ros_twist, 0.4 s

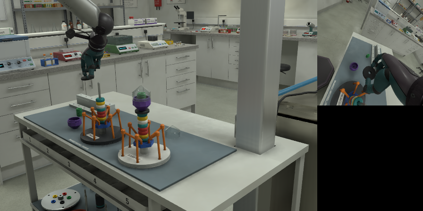R 485 -147 223, -11 3 -99, 27 96 0, 23, tips 17 20 107, 17 72 108, 6 45 63, -10 42 56, -22 41 51. Base. Camera -159 -1251 486, 64 71 -29, 73 -68 -3

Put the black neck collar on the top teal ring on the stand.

twist: {linear: {x: 0.002, y: -0.140, z: 0.001}, angular: {x: 0.00, y: -0.01, z: -0.23}}
gripper: {position: 0.008}
thumb: {thumb_x: 0.000, thumb_y: 0.000, thumb_z: 0.000}
index: {index_x: 0.000, index_y: 0.000, index_z: 0.000}
middle: {middle_x: 0.000, middle_y: 0.000, middle_z: 0.000}
ring: {ring_x: 0.000, ring_y: 0.000, ring_z: 0.000}
little: {little_x: 0.000, little_y: 0.000, little_z: 0.000}
cmd_vel: {linear: {x: 0.000, y: 0.000}, angular: {z: 0.000}}
